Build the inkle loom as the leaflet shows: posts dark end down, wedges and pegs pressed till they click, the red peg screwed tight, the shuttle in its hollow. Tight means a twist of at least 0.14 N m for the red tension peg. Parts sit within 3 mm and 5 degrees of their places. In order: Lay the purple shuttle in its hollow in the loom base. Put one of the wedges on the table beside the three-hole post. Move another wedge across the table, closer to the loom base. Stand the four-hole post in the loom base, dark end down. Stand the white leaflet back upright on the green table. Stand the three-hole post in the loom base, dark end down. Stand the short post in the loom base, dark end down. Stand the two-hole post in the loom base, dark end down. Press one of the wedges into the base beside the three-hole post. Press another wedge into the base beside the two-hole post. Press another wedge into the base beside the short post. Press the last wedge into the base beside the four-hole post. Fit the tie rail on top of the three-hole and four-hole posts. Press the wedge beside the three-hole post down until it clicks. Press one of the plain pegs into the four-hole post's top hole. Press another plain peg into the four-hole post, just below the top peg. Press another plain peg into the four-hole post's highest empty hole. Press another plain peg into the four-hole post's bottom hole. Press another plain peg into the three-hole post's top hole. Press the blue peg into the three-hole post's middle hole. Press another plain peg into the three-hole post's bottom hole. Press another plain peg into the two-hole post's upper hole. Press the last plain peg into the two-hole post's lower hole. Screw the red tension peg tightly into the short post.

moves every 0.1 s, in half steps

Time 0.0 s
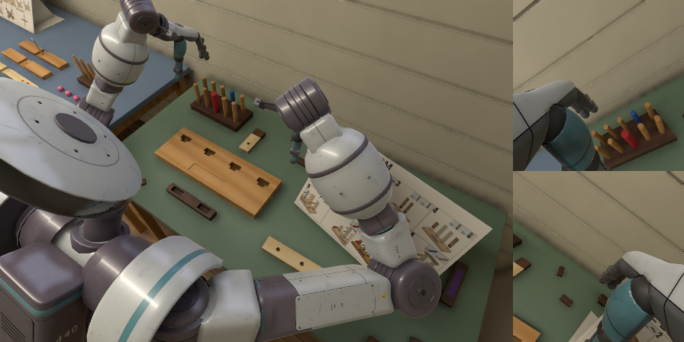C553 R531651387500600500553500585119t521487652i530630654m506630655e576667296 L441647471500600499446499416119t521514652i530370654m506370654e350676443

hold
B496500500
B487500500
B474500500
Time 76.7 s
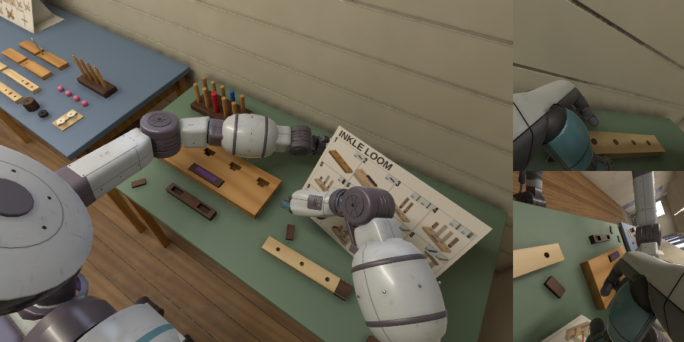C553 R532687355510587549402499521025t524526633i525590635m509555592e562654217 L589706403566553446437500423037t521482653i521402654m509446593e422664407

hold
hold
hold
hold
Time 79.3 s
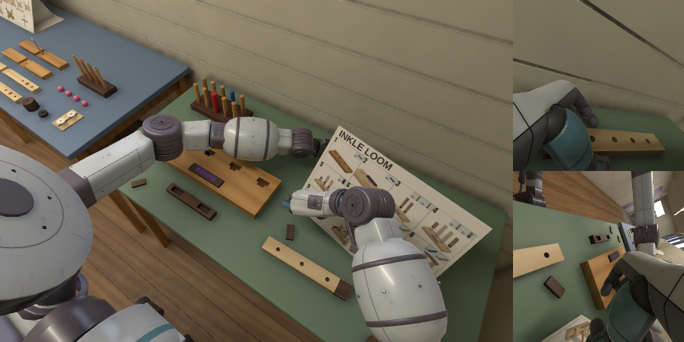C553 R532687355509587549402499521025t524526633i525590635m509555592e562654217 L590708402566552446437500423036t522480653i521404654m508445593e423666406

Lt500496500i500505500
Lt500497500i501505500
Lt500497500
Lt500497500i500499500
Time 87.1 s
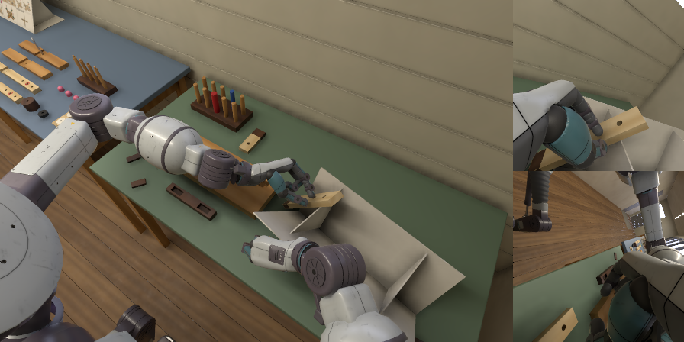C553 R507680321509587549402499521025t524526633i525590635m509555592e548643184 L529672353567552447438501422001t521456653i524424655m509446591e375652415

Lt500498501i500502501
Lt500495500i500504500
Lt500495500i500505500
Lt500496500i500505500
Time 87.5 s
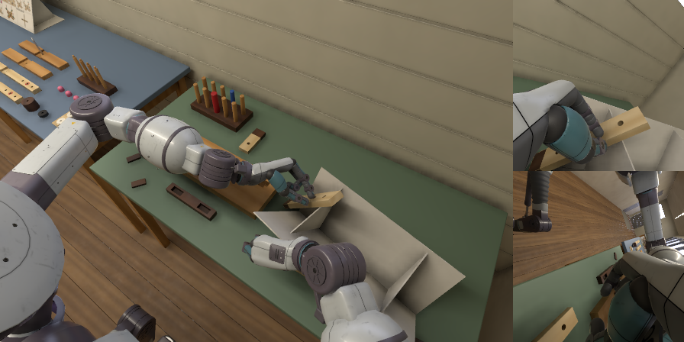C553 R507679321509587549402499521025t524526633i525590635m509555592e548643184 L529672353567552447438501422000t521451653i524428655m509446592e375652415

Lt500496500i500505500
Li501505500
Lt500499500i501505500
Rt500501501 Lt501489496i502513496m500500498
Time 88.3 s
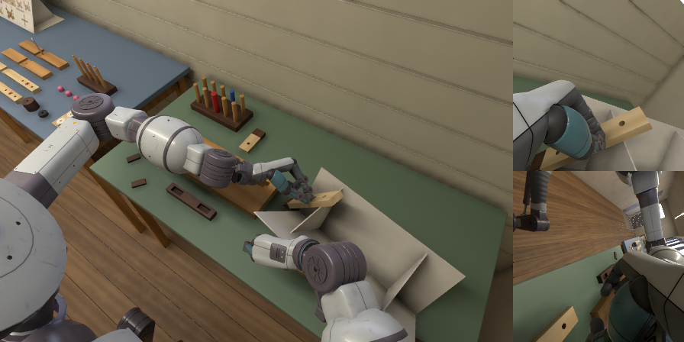C553 R507680321509587549402499521024t524527634i525590635m509555592e548643184 L529672353567552447438501422000t520447653i525434655m509447588e375652415

L497496503t504477491i505523490
Rt500500499 L489484515t502494496i501507496m500500501
Rt500499499 L478468527502500499500t501518501i498484501m500500505
L464446541506504500500t502527501i497474500m500499507e449440513
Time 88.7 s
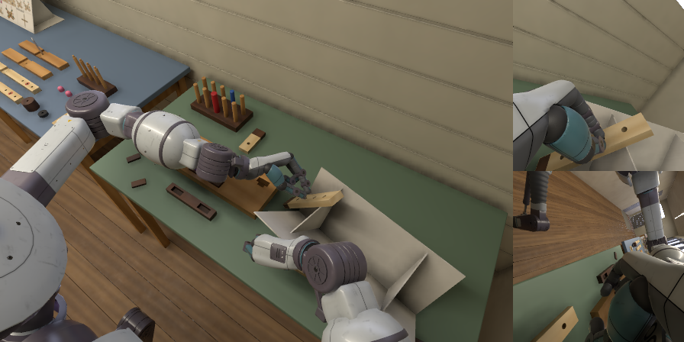C553 R507680321509587549402499521024t525527633i525590635m509555592e548643184 L527668357567552448438501422000t521454652i524429655m509447589e372650416

L458434548513508501500t501530502i497476501
L457426546523514504500t500522500i498480499
Rt499500500 L462430536530520506500
L467434527534522506500e458390496
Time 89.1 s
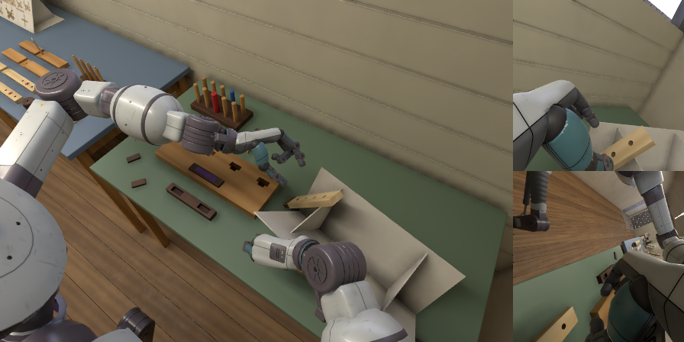C553 R507680321509587549402499521025t524527633i525590635m509555592e548643184 L518655365561562450430512430035t521480653i521404654m509446593e361632418

Re501504502 L472442521536522506500i500498500e464394490
Re500502500 L475450518536522504500e470406488
Rt500499500 L476454515533524503500
L477468513531524503500
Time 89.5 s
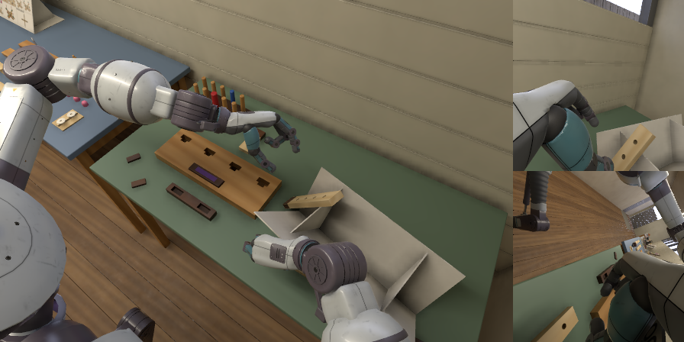C553 R507680321509587549402499521025t524527633i525590635m509555592e548644184 L513646369553573457421524444037t521482653i522403654m509446593e354614415

L480472510533526503500
L483476506532526501500
L483478506532526501500
L484484504530526501500
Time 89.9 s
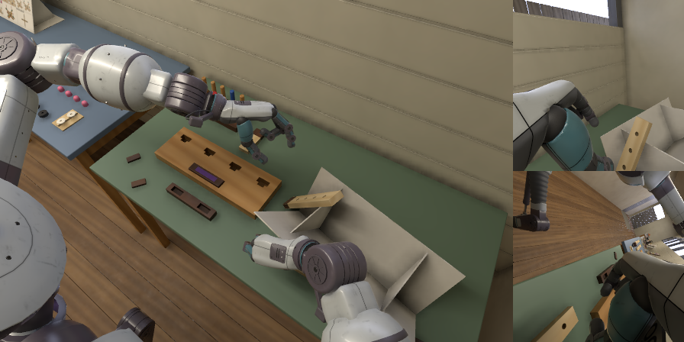C553 R507680321509587549402499521025t524526633i525590635m509555592e548644184 L509641371545583467412535468037t521482653i522403654m509446593e351603413

L484486502530528500500
L485490501530528500500
L485492501530528500500
L487492500529528498500
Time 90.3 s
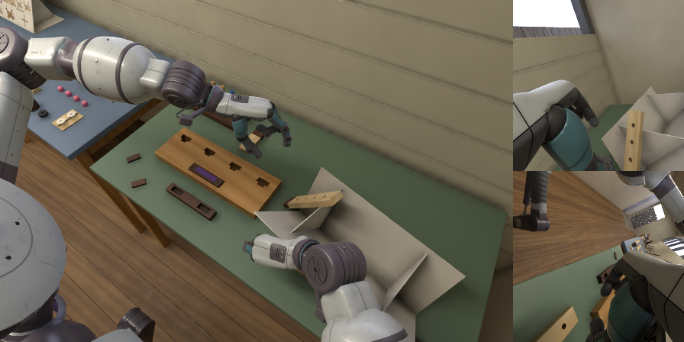C553 R507680321509587549402499521025t524526633i525590635m509555592e548644184 L506639371540589477408540493037t521482653i522403654m509446593e349600412

Rt500501501 L485496501529530498500
L485498501529530498500
Rt500501500 L485496501529530498500
L485498501529530498500e500522506
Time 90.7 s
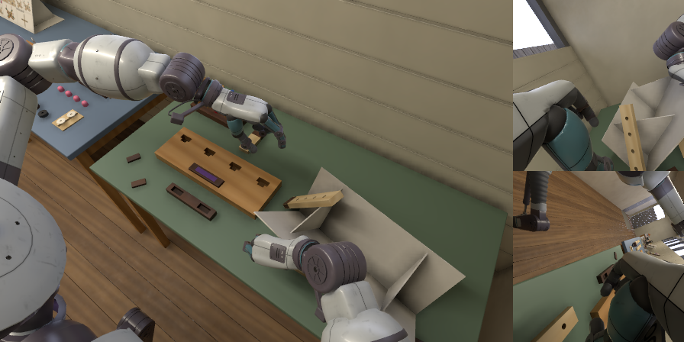C553 R507680321509587549402499521024t524527634i525590635m509555592e548644184 L502639372538591487411540520037t521482653i522403654m509446593e348605413

L484500504526530496500
L484506504526530496500
Rt500499500 L486510507526530495500
L488514507526532495500
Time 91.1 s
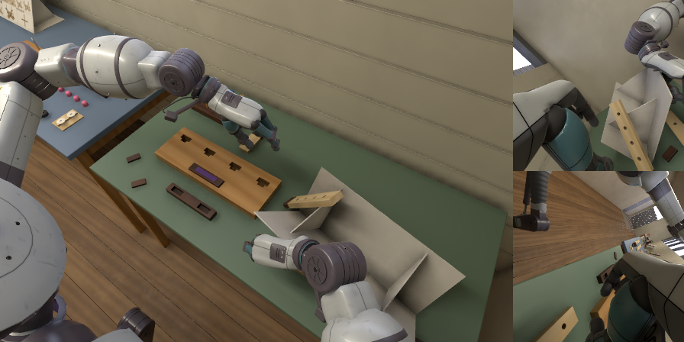C553 R507680321509587549402499521024t524527633i525590635m509555592e548644184 L499640373540592496419537546037t521482653i522403654m509446593e348611415

L489518506524532495500
L493522503524532495500
L494526502526530495500e515530505
L499530498526532495500e515528505
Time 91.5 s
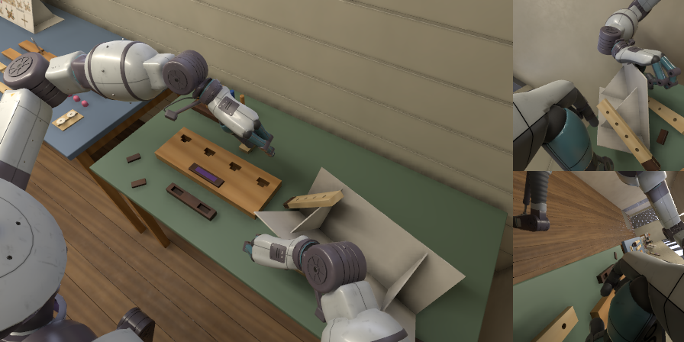C553 R507680321509587549402499521025t524527633i525590635m509555592e548644184 L498644374544590503433530568037t521482653i522403654m509446593e350619416

L503532497522534496500e521528505
Rt499499500 L511532494518536496500
L516534496516536496500
L519532495513538495500
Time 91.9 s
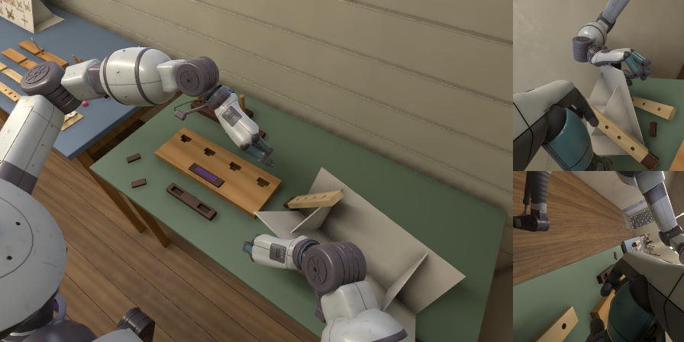C553 R507680321509587549402499521025t524526633i525590635m509555592e548644184 L500651373548588503454522586037t521482653i522403654m509446593e356626417

L523530493511538496500
L525528493509538496500e555536499
L525528493509540496500e563530496
L525526493507540497500e562528494
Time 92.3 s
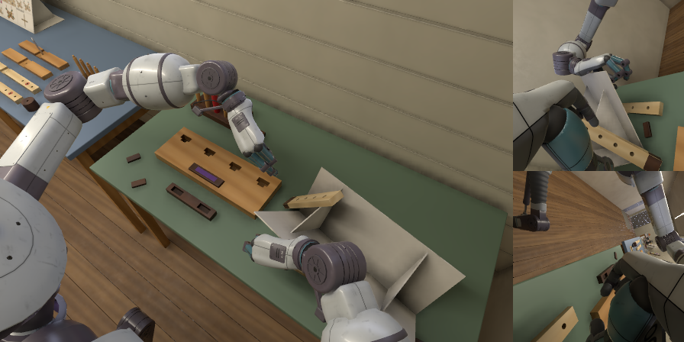C553 R507680321509587549402499521025t524526633i525590635m509555592e548644184 L505655372551586496476518595037t521482653i522403654m509446593e366634417

Rt500501500 L527526492507540497500e563528491
L529524491507538497500e566522488
Rt501501500 L529524491507540497500e572518486
L529526491506540498500e573516483
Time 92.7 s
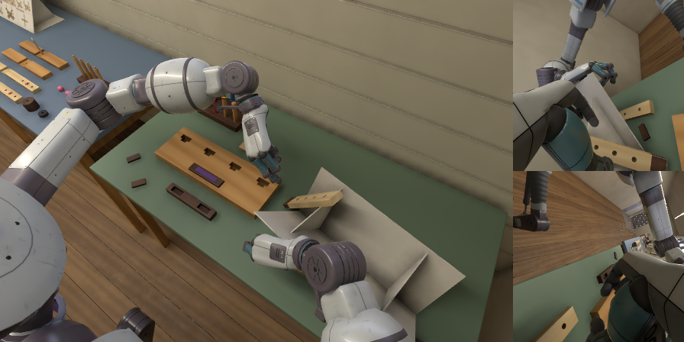C553 R507680321509587549402499521024t524527633i525590635m509555592e548644184 L510661369551585484508514599037t521482653i522403654m509446593e380639415

L529526493506540498500e574514481
Rt500500499 L529524493506540498500e573510477
L529524491507540497500e574506474
L529524491507538497500e577500473
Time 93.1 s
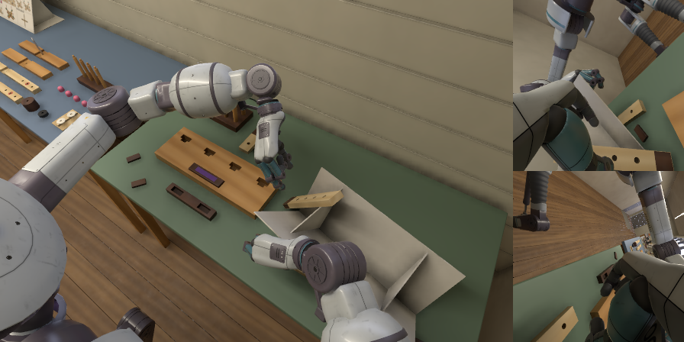C553 R507680321509587549402499521024t525527633i525590635m509555592e548644184 L516666367547584473536510593037t521482653i522403654m509446593e394642411

L531524491508538499500e576498469
Rt500499500 L531524491508540499500e577498465
L531524491507540497500e578494462
Rt500499501 L531526491507538497500e575490461
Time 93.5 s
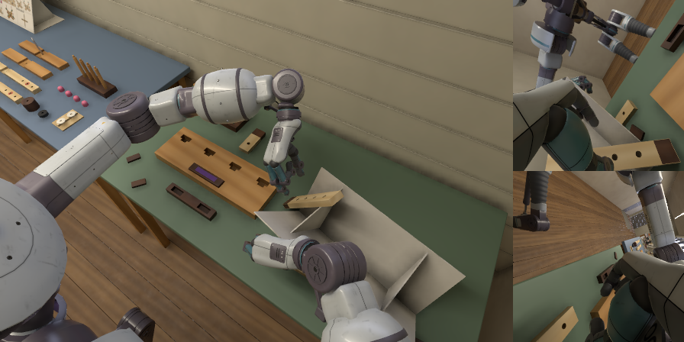C553 R507680321509587549402499521025t524527633i525590635m509555592e548644184 L522670365540584464560505580037t521482653i522403654m509446593e409642404

L529524491508536499500
L527522492508532499500
Rt499500500 L523518493506526498500
L518514496506518498500
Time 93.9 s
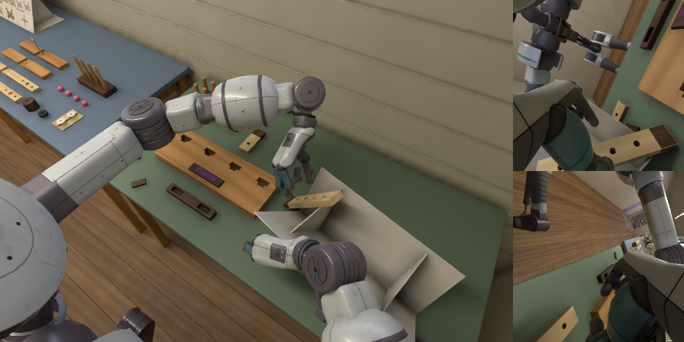C553 R507680321509587549402499521025t524526633i525590635m509555592e548644184 L526675363534584458576502565037t521482653i522403654m509446593e422642397

L510508498504512500500
hold
L502502499
hold
hold
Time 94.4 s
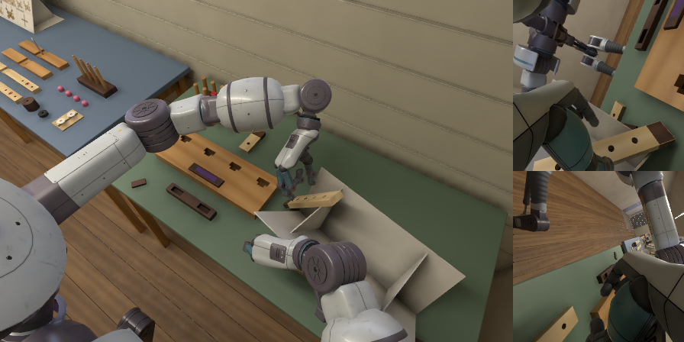C553 R507680321509587549402499521025t524526633i525590635m509555592e548644184 L527675363532585458578501562037t521482653i522403654m509446593e426641394

L507502497
L513504495
L519506493
L518506496503500501500
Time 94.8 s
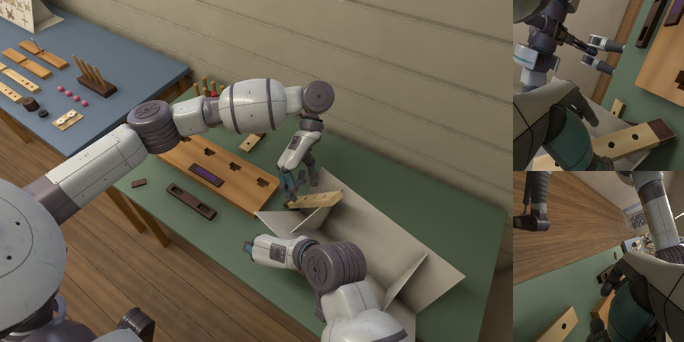C553 R507680321509587549402499521025t524526633i525590635m509555592e548644184 L529676362532585459578501562037t521482653i522403654m509446593e428641393

hold
L504502499
hold
hold
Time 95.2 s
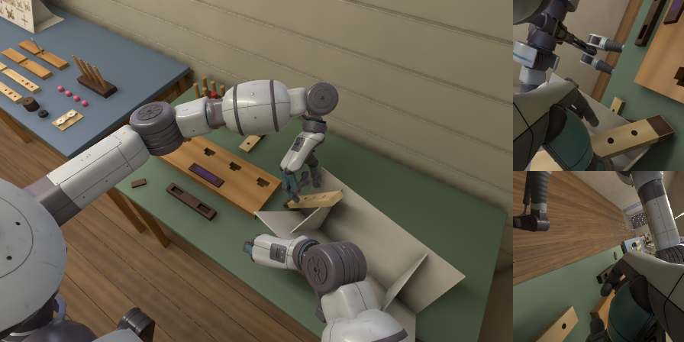C553 R507680321509587549402499521025t524526633i525590635m509555592e548644184 L531677362531586459578501562037t521482653i522403654m509446593e429641391

Rt501500500 L502502499
L505504496497500499500
L506506493
L505508492
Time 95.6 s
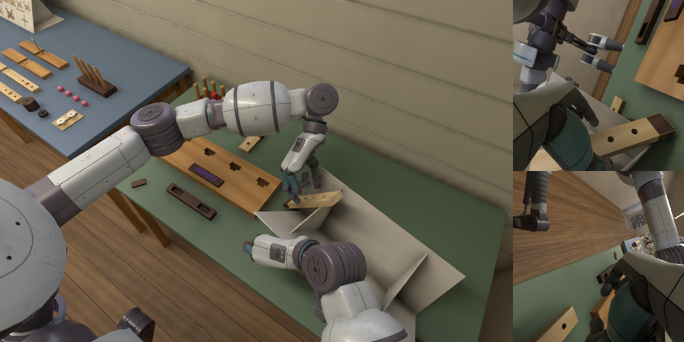C553 R507680321509587549402499521025t525527633i525590635m509555592e548644184 L531677361531585459578501562037t521482653i522403654m509446593e430642391

L505508492
Rt499500500 L505508492e509496496
L508506493
L507506491
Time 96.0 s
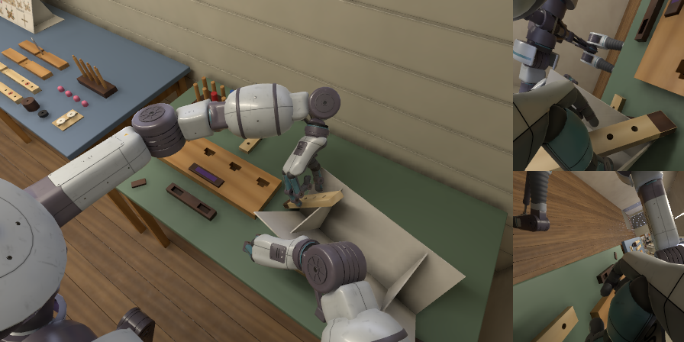C553 R507680321509587549402499521025t524527633i525590635m509555592e548644184 L533679360531585458578501562037t521482653i522403654m509446593e431642390

L505506492
L505506492
L504504494
hold
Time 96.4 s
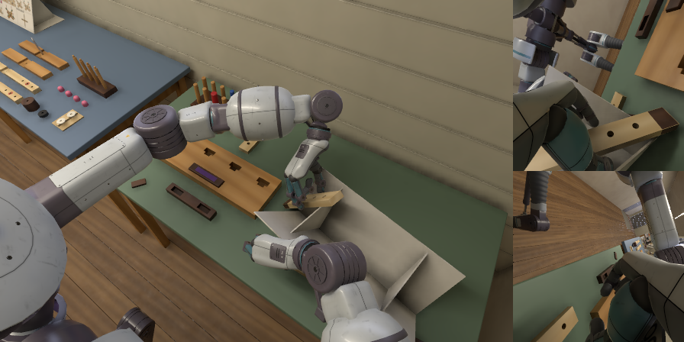C553 R507680321509587549402499521025t524527633i525590635m509555592e548644184 L534680358531585458578501562037t521482653i522403654m509446593e432642389

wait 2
Lt500496500i500503500
Lt500494500i500505500
hold
Lt500496500i500505500
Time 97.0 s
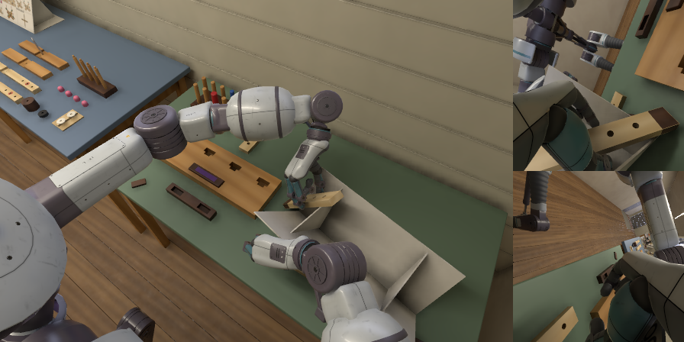C553 R507680321509587549402499521025t524527633i525590635m509555592e548644184 L534680358532585458578501562031t521477653i522407655m509446593e432643389

Lt500496500i500505500
hold
Lt500496500i500499500
Lt500496500
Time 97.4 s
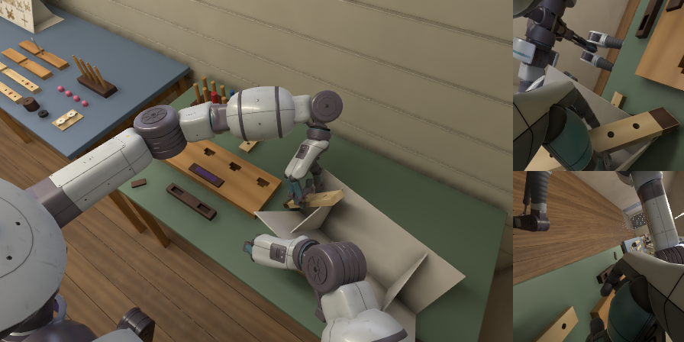C553 R507680321509587549402499521025t524527633i525590635m509555592e548644184 L534680358532585458578501562025t521473653i522410655m509446593e432643389

Lt500496500
Lt500496500
Lt500496500
Lt501493499i501508499m500500499
Lt501485496i502518497m500500496
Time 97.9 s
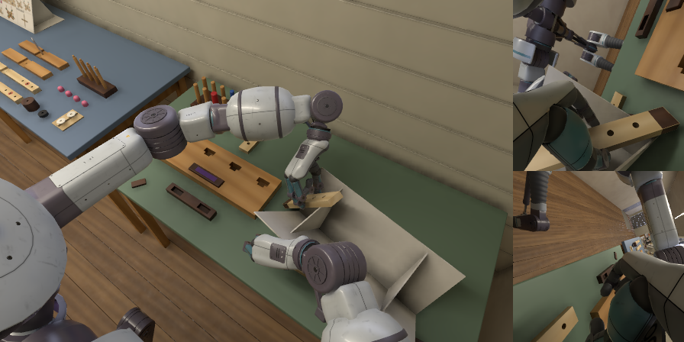C553 R507680321509587549402499521025t524527633i525590635m509555592e548644184 L534680358532585458578501562021t521469653i522408655m509446592e432643389

Lt503476493i504527494
Lm500500496
L500498500t502475493i504526494m500500496
L495484508m500500496
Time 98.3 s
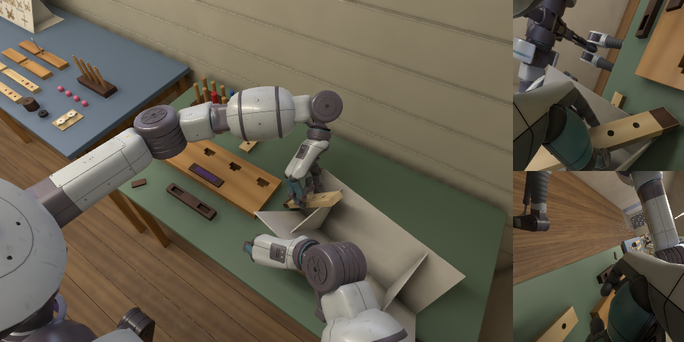C553 R507680321509587549402499521025t524527633i525590635m509555592e548644184 L534680358531585458578501562020t522468653i522410655m509446587e432643389

L489466515m500500496
L478442527e484468515
L470428535500498500500m500500496e472460521
L459428543501486497500e445466542
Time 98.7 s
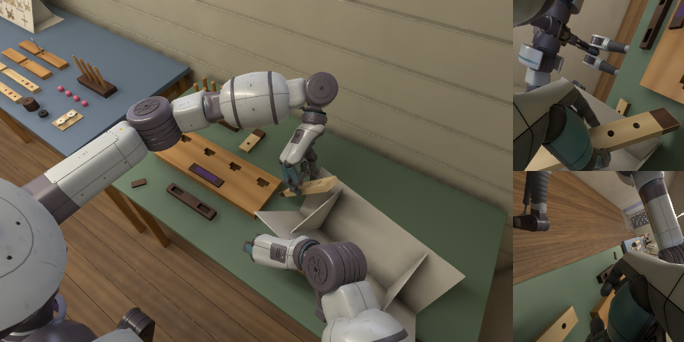C553 R507680321509587549402499521025t524527633i525590635m509555592e548644184 L529668364532585459577501563020t521468653i522410655m509445582e429637392

L449442547502474495500m500500496e417482559
L449462547504464492500e401494565
L452478542504462492500m500499498e398502559
L457492533502462493500e400508552
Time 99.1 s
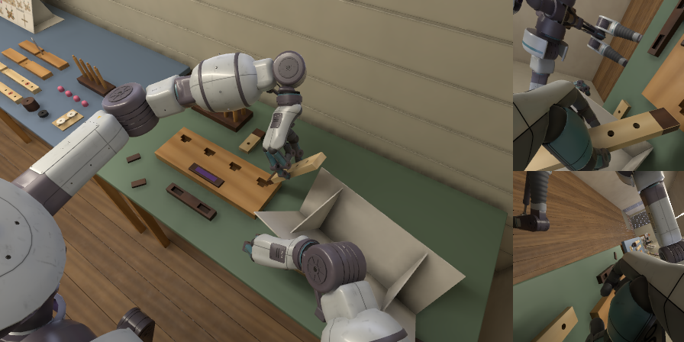C553 R507680321509587549402499521025t524527633i525590635m509555592e548644184 L520662373545585471560495580020t521468653i522410655m509445579e411635404

L460494530501462491500
L462496529501462491500
L460496530501462491500
L462496529502462493500e411502529
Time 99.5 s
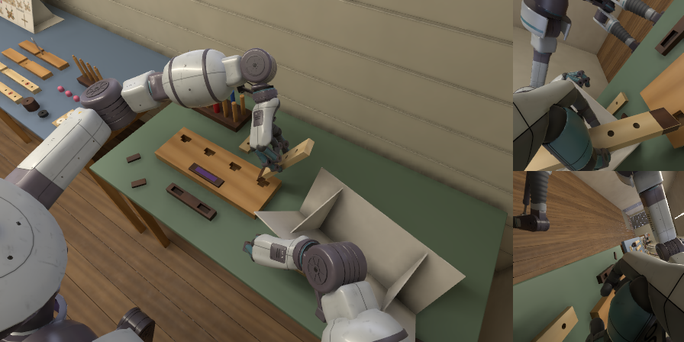C553 R507680321509587549402499521025t524527633i525590635m509555592e548644184 L513661379555582486536491593020t521468653i522410655m509445579e392637412

L464496529504462492500e411496525
L467494527503462490500e412496520
L467494527503462490500e415498517
L468496529503462490500e418496514
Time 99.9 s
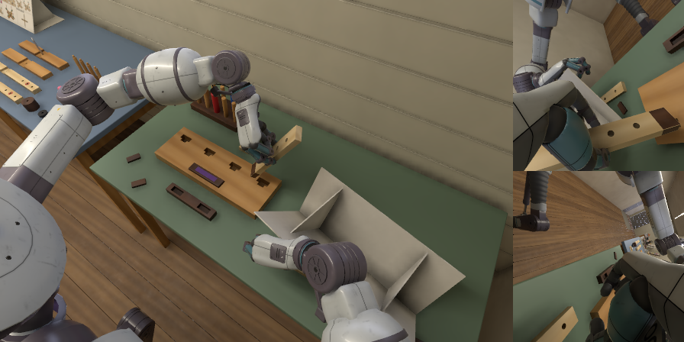C553 R507680321509587549402499521025t524527633i525590635m509555592e548644184 L507660385561579504510487599020t521468653i522410655m509445579e375636416

L470496528503462490500e421494511
L470496528504462492500e424488507
L469494526502462493500
L469494526504462492500
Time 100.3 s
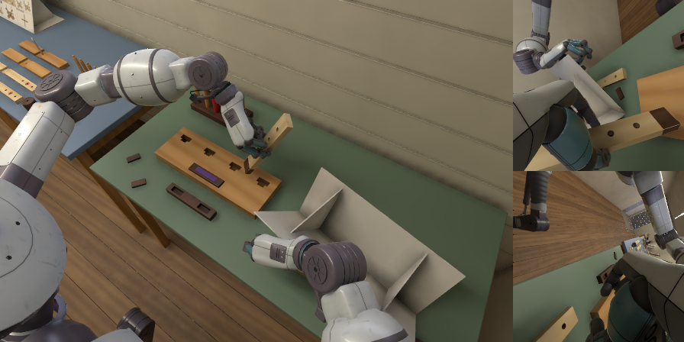C553 R507680321509587549402499521025t524527633i525590635m509555592e548644184 L501659392561576523482485597020t521468653i522410655m509445579e360634418

L470494528503462490500
Rt500499500 L470494528503464490500e435480499
L472494528503464490500
L471494526504462492500
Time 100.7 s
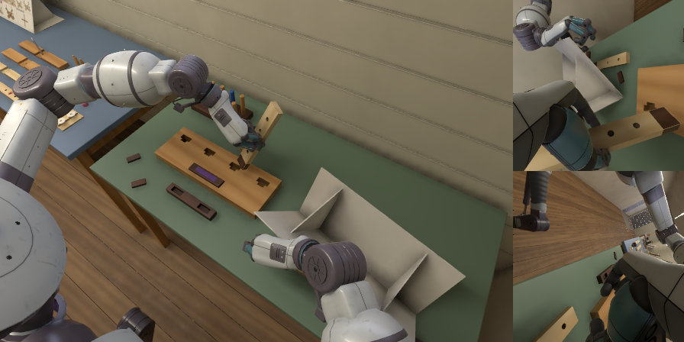C553 R507680321509587549402499521025t524526633i525590635m509555592e548644184 L495658399557571540457484589020t521468653i522410655m509445579e348630417

L469494526504462492500
L468496529504462492500
L471494530505462492500
L471498530504462492500e464484494
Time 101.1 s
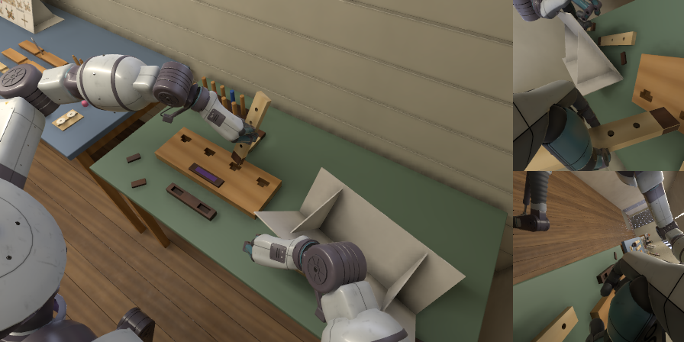C553 R507680321509587549402499521025t524526633i525590635m509555592e548644184 L489657405548567557434485574020t521468653i522410655m509445579e339627416

Rt500501500 L472502528504464492500
L476514522504470492500
L482530515502478495500
L491538510501488497500
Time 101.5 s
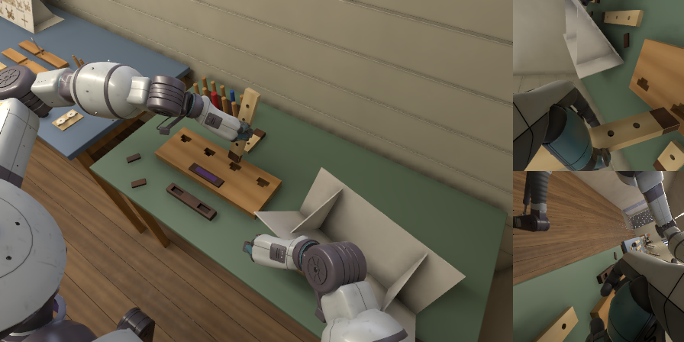C553 R507680321509587549402499521025t524527633i525590635m509555592e548644184 L484661410539565566421487560020t521468653i522410655m509445579e334628416

L496534506
L498522501
hold
hold
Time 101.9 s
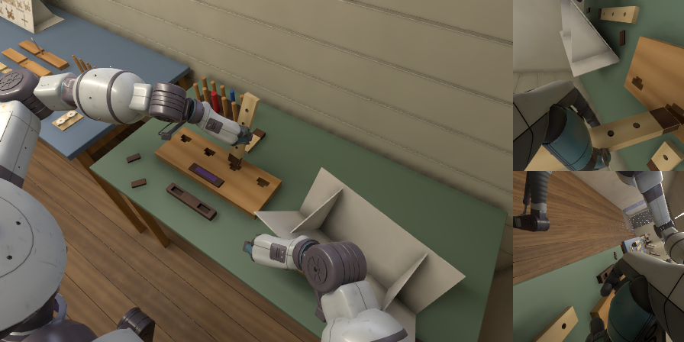C553 R507680321509587549402499521024t524527633i525590635m509555592e548644184 L484665410538564566420487559020t521468653i522410655m509445579e334630416

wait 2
L502502499
L499506498
L499510496
Rt500499500 L497510497497498499500
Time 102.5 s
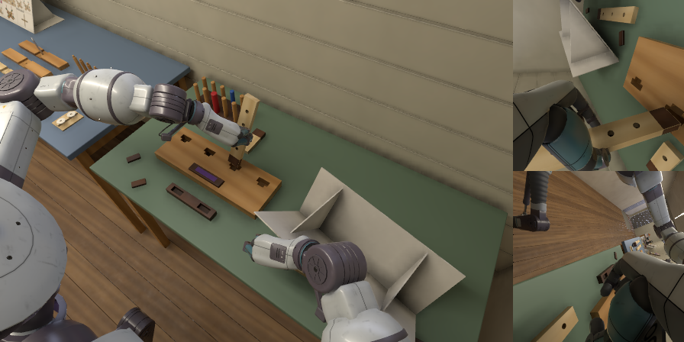C553 R507680321509587549402499521024t524527633i525590635m509555592e548644184 L484666410538565566420487559020t521468653i522410655m509445579e334631416

L499512498
L500512500
L500510500
L502508499
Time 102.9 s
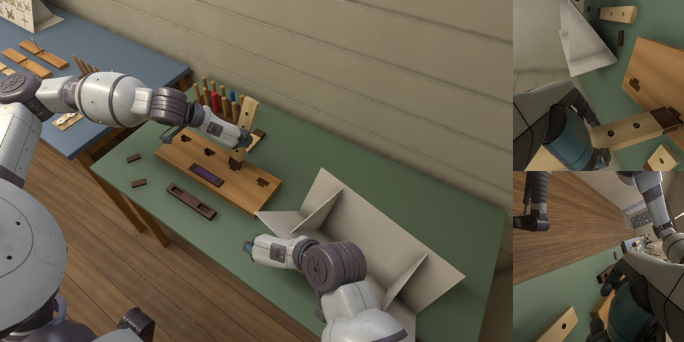C553 R507680321509587549402499521025t524526633i525590635m509555592e548644184 L483668410538565566420488558020t521468653i522410655m509445579e333633416

L504504500502500499500
L508502499501500497500
L506498500502500495500
L500500496504500494500
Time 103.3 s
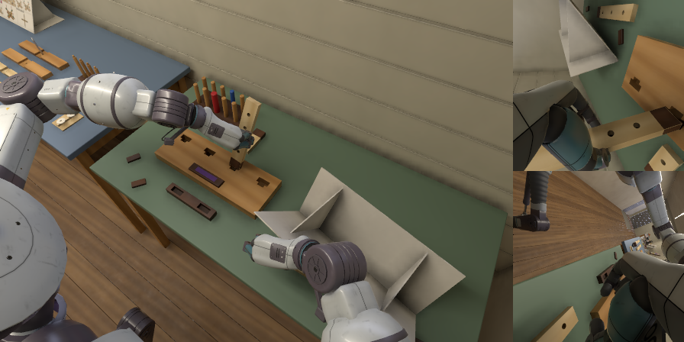C553 R507680321509587549402499521025t524526633i525590635m509555592e548644184 L485669410539564566420488558020t521468653i522410655m509445579e334634416

Rt500501500 L493500494506500493500e490500497
L492500490506500493500e490502497
L492498490508500493500
L491500488508502493500
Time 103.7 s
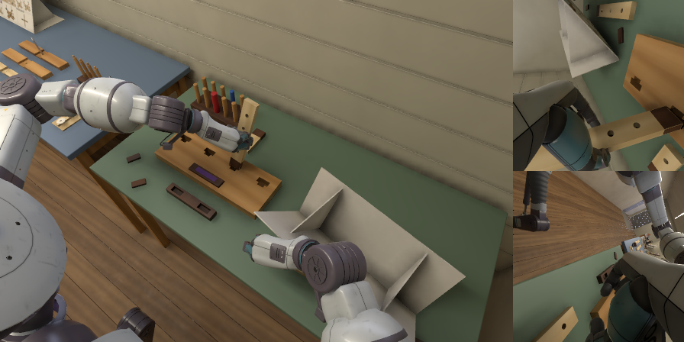C553 R507680321509587549402499521024t524527633i525590635m509555592e548644184 L484669408541559569419489558020t521468653i523410655m509445579e332635416

L492500490508502493500t504475493
L490500491506500493500
L490500491506500493500
L490502491506502493500
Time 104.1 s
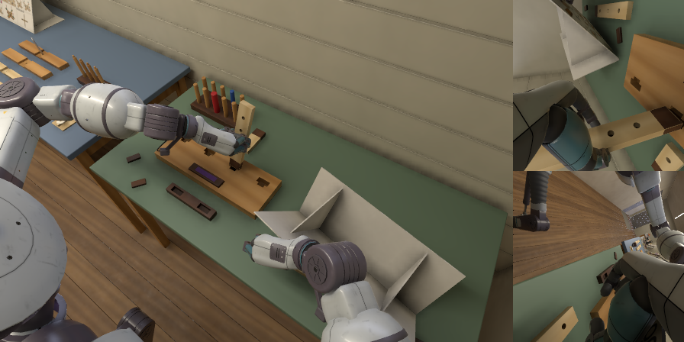C553 R507680321509587549402499521024t524527633i525590635m509555592e548644184 L482669407544555571419490558020t521468653i523410655m509445579e329637415

L492502490508502493500
Rt500499500 L490500491508502493500
L490500491505500492500
Rt500499499 L488500492505500492500
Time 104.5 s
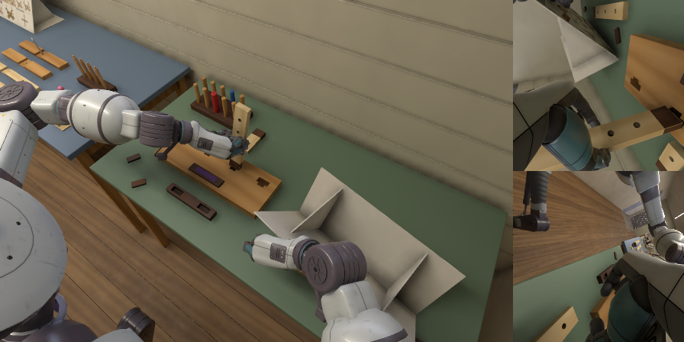C553 R507680321509587549402499521025t524527633i525590635m509555592e548644184 L480669405547549573419491558020t521468653i523410655m509445579e326640414

L488502492505502492500
L488502492505502492500
L489504493503502490500
L489504498501500491500
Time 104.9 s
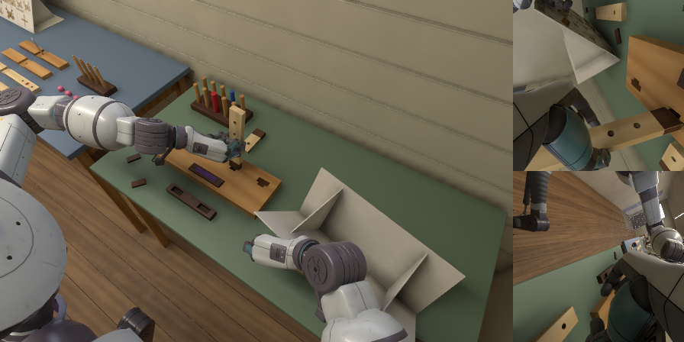C553 R507680321509587549402499521025t524526632i525590635m509555592e548644184 L478669403551543574419494559020t521468653i523411655m509445579e322643413

Rt500500501 L487506500501500491500
L487504500501500491500
L488504502499500492500
L489504504495500493500
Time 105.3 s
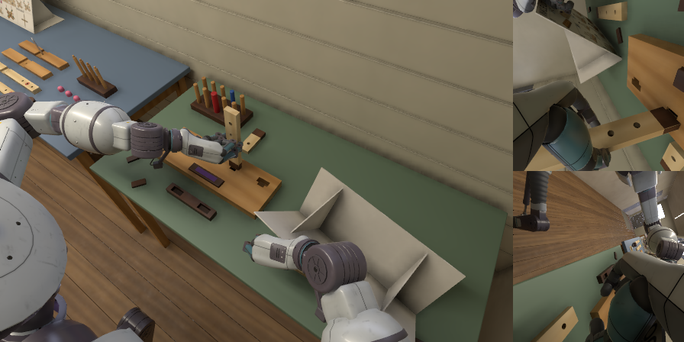C553 R507680321509587549402499521025t524526633i525590635m509555592e548644184 L475670403553540575419498559021t522468653i523411655m509445579e318647412

L491506505493500494500
L493508505
L496510501498500501500
L497510499
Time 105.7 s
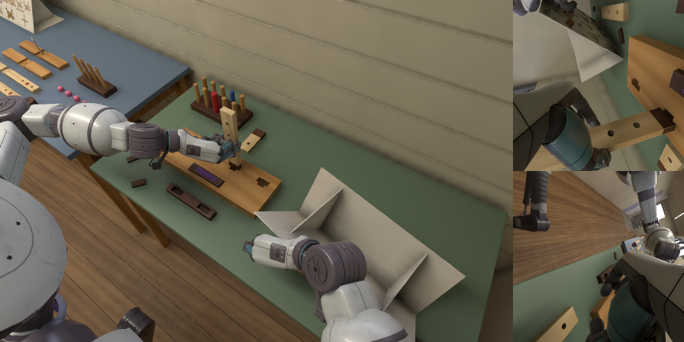C553 R507680321509587549402499521025t524526633i525590635m509555592e548644184 L474671404554542573419502559021t522468653i523411655m509445579e315648411

L499510498e500496500
L500512500
Rt499500500 L500512500
L500512500
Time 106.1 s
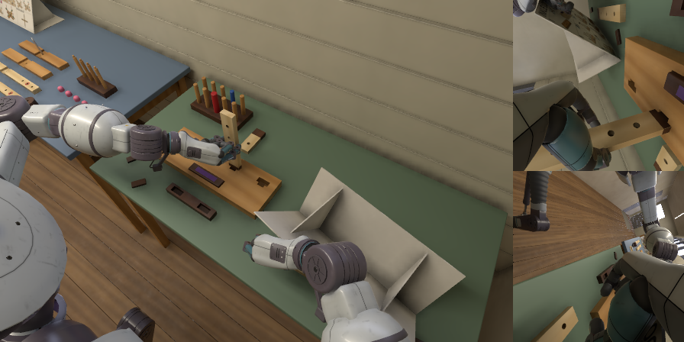C553 R507680321509587549402499521025t524526633i525590635m509555592e548644184 L474674404554542573419501559021t522468653i523411655m509445579e315649411

L500508500
L500508500
L500508500
L500508500
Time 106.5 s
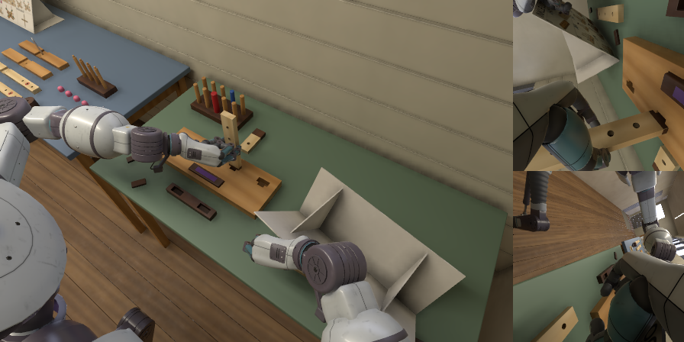C553 R507680321509587549402499521025t524526633i525590635m509555592e548644184 L474675404554542573419501559020t521468653i522410655m509445579e315650410

L500500500
hold
Rt500501500
hold
